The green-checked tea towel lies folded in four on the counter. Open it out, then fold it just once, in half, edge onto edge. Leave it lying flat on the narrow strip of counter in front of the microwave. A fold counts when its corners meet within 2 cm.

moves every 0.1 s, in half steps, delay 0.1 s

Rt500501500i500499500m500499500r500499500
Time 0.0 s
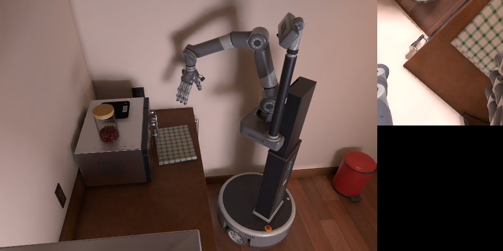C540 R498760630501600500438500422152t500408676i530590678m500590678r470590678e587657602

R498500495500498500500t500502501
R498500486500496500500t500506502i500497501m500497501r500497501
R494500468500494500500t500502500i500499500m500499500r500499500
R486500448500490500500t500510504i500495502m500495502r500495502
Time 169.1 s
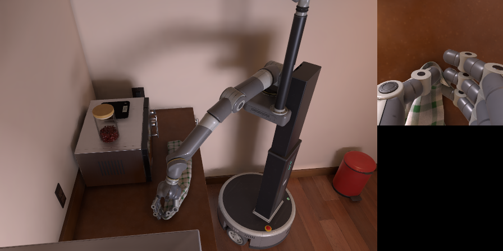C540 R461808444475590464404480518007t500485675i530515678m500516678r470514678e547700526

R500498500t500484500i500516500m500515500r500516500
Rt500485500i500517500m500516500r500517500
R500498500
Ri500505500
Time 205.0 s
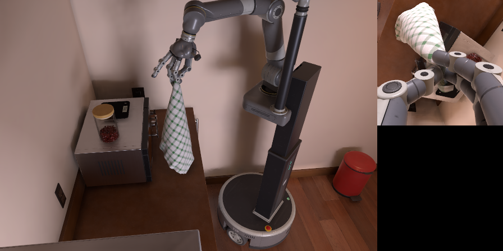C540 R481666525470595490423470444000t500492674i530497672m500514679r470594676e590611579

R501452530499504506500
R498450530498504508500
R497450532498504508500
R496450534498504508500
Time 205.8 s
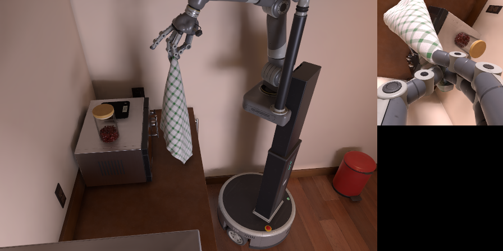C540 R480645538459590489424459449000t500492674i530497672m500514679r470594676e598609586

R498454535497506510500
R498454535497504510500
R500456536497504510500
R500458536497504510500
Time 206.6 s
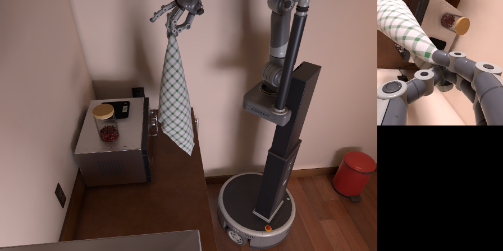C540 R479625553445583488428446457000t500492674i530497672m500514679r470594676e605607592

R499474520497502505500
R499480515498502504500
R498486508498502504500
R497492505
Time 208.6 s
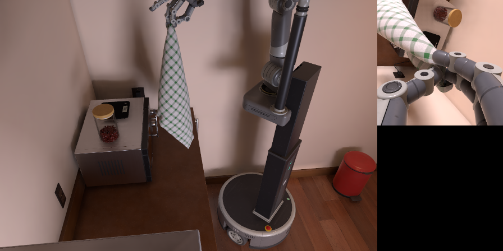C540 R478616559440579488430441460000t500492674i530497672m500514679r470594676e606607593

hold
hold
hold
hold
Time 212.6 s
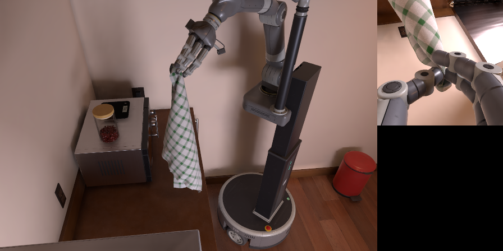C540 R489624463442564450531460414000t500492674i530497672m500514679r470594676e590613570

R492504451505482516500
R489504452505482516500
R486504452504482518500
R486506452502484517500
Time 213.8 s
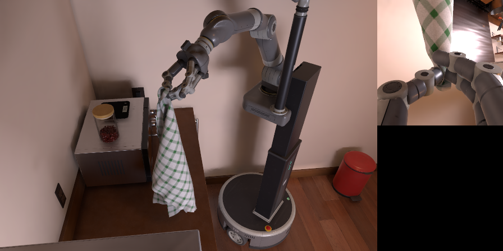C540 R482628433441547434569487429000t500493674i530497672m500514679r470594676e578623556

R486498461498490517500
R484500460498490517500
R486502461498490517500
R485500463497490519500
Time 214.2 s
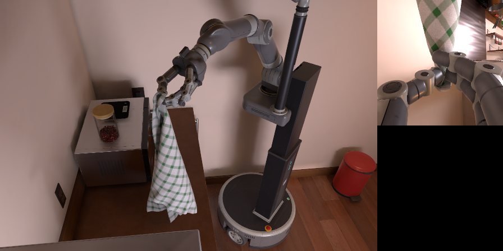C540 R478628424441540430575496434000t500493674i530497672m500514679r470594676e573628551

R484500465497492519500
R484502465498494517500
R485502463496492516500
R487502464496492516500
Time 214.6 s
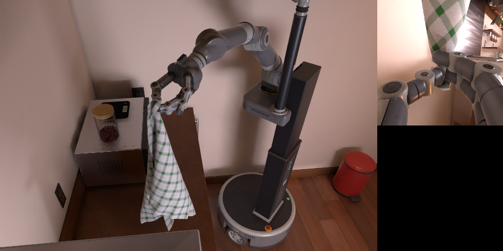C540 R475628416441532426579505439000t500493674i530497672m500514679r470594676e569634546

R484502469496494516500
R488500471496496516500
R489498474497496514500
R490500477497496514500
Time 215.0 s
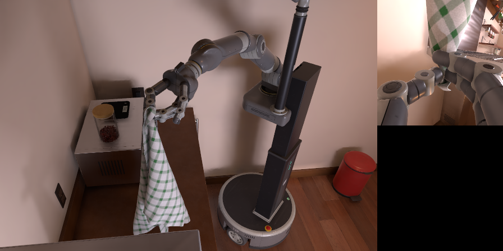C540 R472629409441524423581513442000t500493674i530497673m500514679r470594676e566641541

R490502481496496512500
R492500485497498510500
R495498488498498508500
R498500490
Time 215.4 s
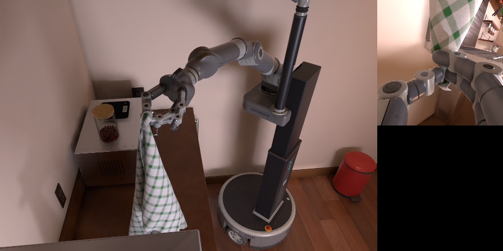C540 R469629404441517421581520444000t500493674i530497673m500514679r470594676e563646537

R498500495498500504500
R498500499
hold
hold
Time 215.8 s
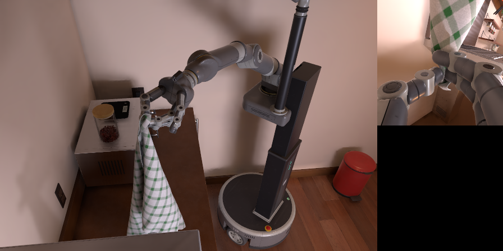C540 R468629402441515420580522445000t500493674i530497673m500514679r470594676e562648536

hold
R501502503501500498500
R503504506503500499500
R502512514505500498500
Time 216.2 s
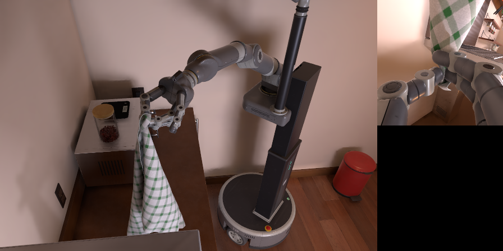C540 R468630402441515420581521445000t500493674i530497673m500514679r470594676e562648536

R502520521505500498500
R504526527505500498500
R507530531508502497500
R508534533511502497500
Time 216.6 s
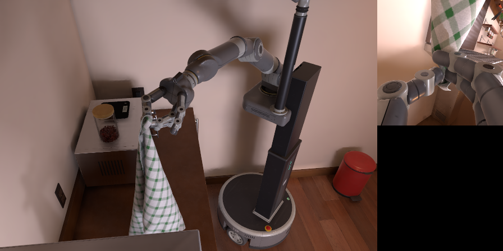C540 R469634406441519421581523445000t500493674i530497673m500514679r470594676e564642541

R507536535511502497500
R507540539512502495500
R508546540513500496500
R510546541513500496500
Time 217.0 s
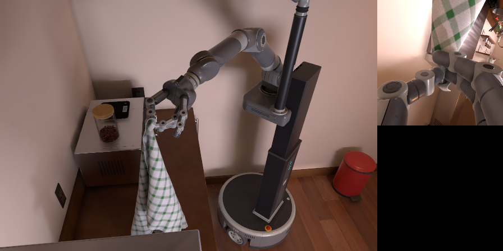C540 R470643414441526424580525446000t500493674i530497673m500514679r470594676e567634549

R508546540513502496500
R507546542514502494500
R509548543514502494500
R508548545514502494500e514480521
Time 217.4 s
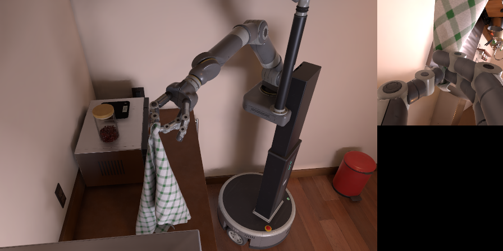C540 R472654423441535427581527448000t500493674i530497673m500514679r470594676e570628555

R506548546514500494500
R504552549514500494500
R503554555517502493500
R507554560520502492500
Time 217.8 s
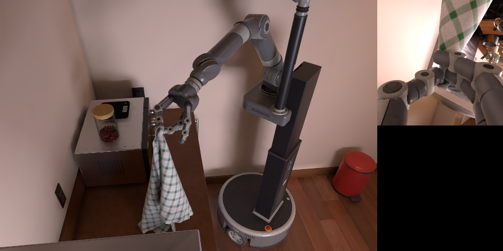C540 R474665434442545432582529450000t500493674i530497673m500514679r470594676e572624561

R510552564520500492500
R512556565521500490500
R509560565521502490500
R509566565521500490500
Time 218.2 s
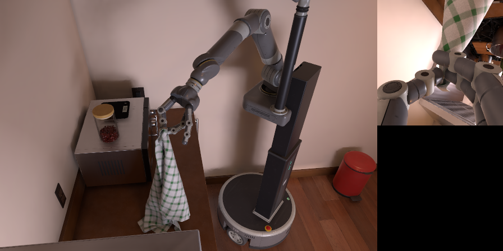C540 R475676446444556438583532454000t500493674i530497673m500514679r470594676e573621567

R511568566521500490500
R510570568522502489500e506494510
R509572570522500489500
R508570567519500490500
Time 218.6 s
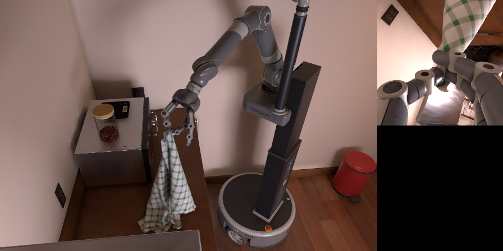C540 R478693463449570450585532458000t500493674i530497673m500514679r470594676e575619571

R506568566519502490500
R508566563517502489500
R507566560515502488500
R507568560515500488500
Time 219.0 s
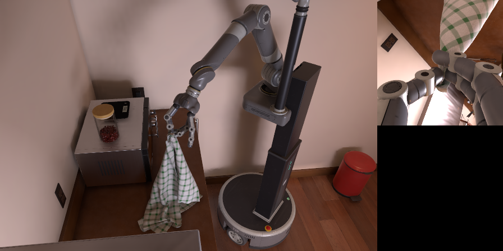C540 R480709478454580460587531462000t500493674i530497673m500514679r470594676e574618574

R507568560514500489500
R507566560514502489500
R506566562515502488500
R507566564515500488500
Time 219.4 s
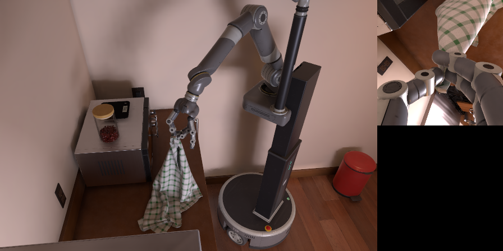C540 R482724492461587469589528465000t500493674i530497673m500514679r470594676e571619576

R508562567514500487500
R510558564514502487500e484510501
R510558559514502487500
R511560557514500487500
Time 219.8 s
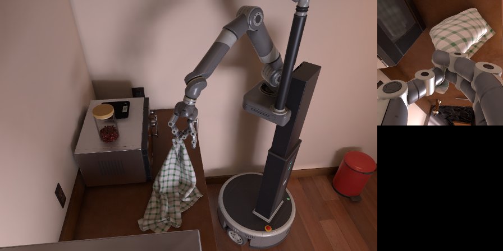C540 R484738507470593479592522467000t500493674i530497673m500514679r470594676e567621577

R508560563513500489500
R508562563512500490500
R510562559510502489500
R510562555510502489500
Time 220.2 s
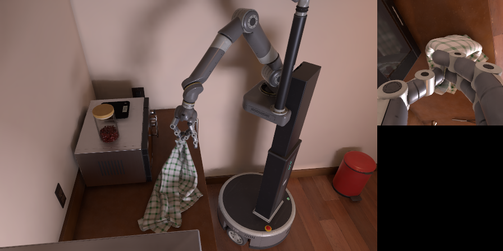C540 R486752520478597488593517469000t500493674i530497673m500514679r470594676e562624579

R506558555510500489500
R506556557507500490500
R508556558505500491500
R508556558504500493500
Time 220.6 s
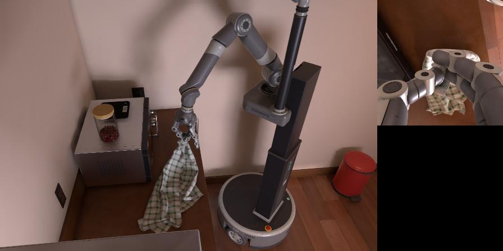C540 R488765533486599494594512469000t500493674i530497673m500514679r470594676e555629580

R505554559504502493500e476518508
R503554560504502493500
R505554561503502495500
R507556564503504495500
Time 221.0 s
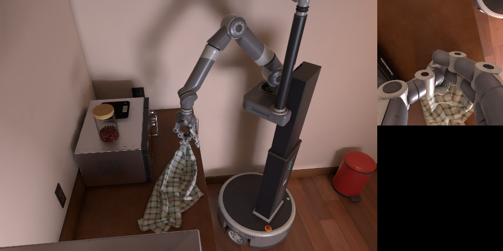C540 R490777546492600497595507469000t500493674i530497673m500514679r470594676e549633583

R507556564503504495500
R505554559503502495500
R503552555503504495500
R505548552503504495500
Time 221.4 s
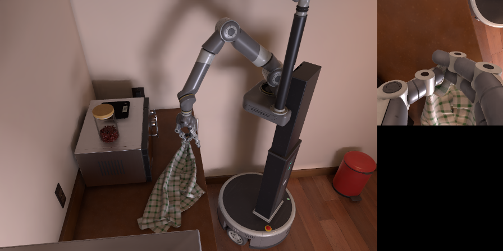C540 R491790560496600499594504467000t500493674i530497673m500514679r470594676e543639588

R504542549502504496500
R502534544502504496500
R502528535
R503520524
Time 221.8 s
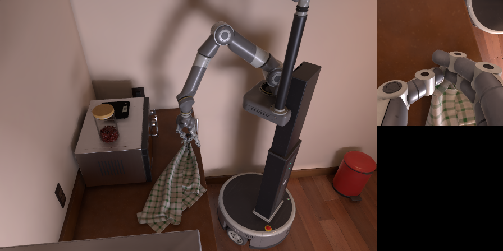C540 R492799570500600501593500464000t500493674i530497673m500514679r470594676e537645593

R502514517503502499500
hold
R499500502500500500500
hold
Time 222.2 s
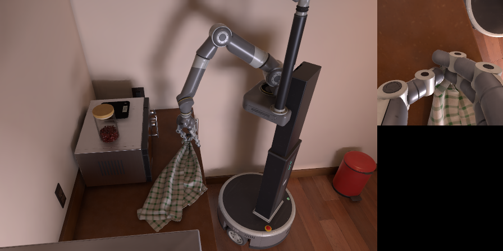C540 R492802574500600502593500463000t500493674i530497673m500514679r470594676e536647594

R502500501
hold
hold
R502502501
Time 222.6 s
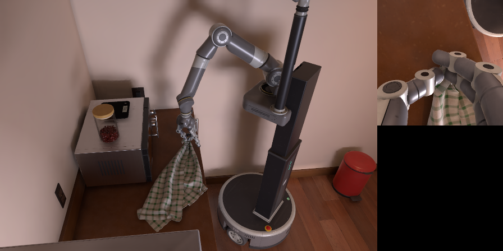C540 R492803574500600501593500463000t500493674i530497673m500514679r470594676e536647594

R503508504
R506512505
R507516508499500502500
R507520508
